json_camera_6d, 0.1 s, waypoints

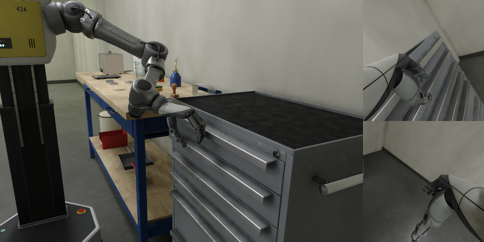R -684 -212 741, 0 96 27, 44 25 -86, 104, tips 9 -10 133, 25 112 135, 7 113 135, -11 113 131. L 30 65 933, 37 92 12, -86 29 41, 39, tips 14 -23 134, 25 -79 136, 6 -79 135, -11 -77 131. Camera 361, 0 -96 -27
{"right": {"position": [-0.684, -0.212, 0.741], "rotation": [0.896, -0.119, 0.427, 0.443, 0.248, -0.862], "gripper": 0.104, "thumb": [0.009, -0.010, 0.133], "index": [0.025, 0.112, 0.135], "middle": [0.007, 0.113, 0.135], "ring": [-0.011, 0.113, 0.131]}, "left": {"position": [0.030, 0.065, 0.933], "rotation": [-0.343, 0.260, -0.903, -0.862, 0.294, 0.412], "gripper": 0.039, "thumb": [0.014, -0.023, 0.134], "index": [0.025, -0.079, 0.136], "middle": [0.006, -0.079, 0.135], "ring": [-0.011, -0.077, 0.131]}}

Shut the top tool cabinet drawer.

{"right": {"position": [-0.682, -0.212, 0.741], "rotation": [0.896, -0.118, 0.428, 0.444, 0.247, -0.862], "gripper": 0.104, "thumb": [0.009, -0.010, 0.133], "index": [0.025, 0.112, 0.135], "middle": [0.007, 0.113, 0.135], "ring": [-0.011, 0.113, 0.131]}, "left": {"position": [0.025, 0.060, 0.932], "rotation": [-0.338, 0.261, -0.904, -0.868, 0.285, 0.407], "gripper": 0.046, "thumb": [0.013, -0.019, 0.134], "index": [0.025, -0.083, 0.136], "middle": [0.006, -0.083, 0.135], "ring": [-0.014, -0.093, 0.132]}}
